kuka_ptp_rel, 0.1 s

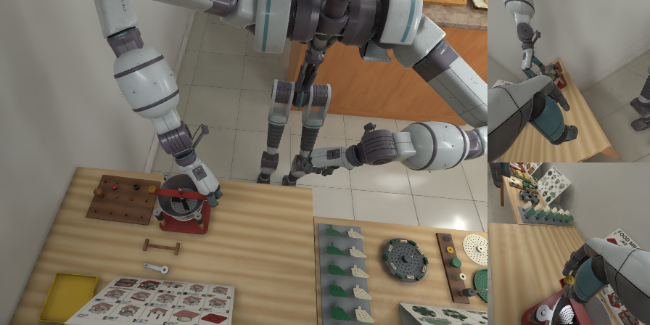R joints -24 127 -3 123 115 -2 -18, 520 -344 187, -1 1 -100, 76 65 0, 19, tips 17 38 152, 34 74 154, 8 80 153. L joints 76 52 -75 132 85 -60 -15, 414 24 225, -2 -2 -100, 2 100 -2, 23, tips 21 -28 153, 22 -88 154, 9 -54 93. Torso joints 548. Base. Camera 916 -216 1113, -50 -2 -87, -9 100 3

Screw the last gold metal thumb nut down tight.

R: PTP_REL {A1 -0.03, A2 0.08, A3 0.00, A4 0.01, A5 0.03, A6 0.06, A7 0.02}
R: GRIP(23.7)
R: SET_thumb({thumb_x 0.8, thumb_y -3.9, thumb_z -0.1})
R: SET_index({index_x -0.1, index_y 4.1, index_z -0.1})
R: SET_middle({middle_x 0.0, middle_y 4.2, middle_z 0.0})
L: GRIP(23.3)
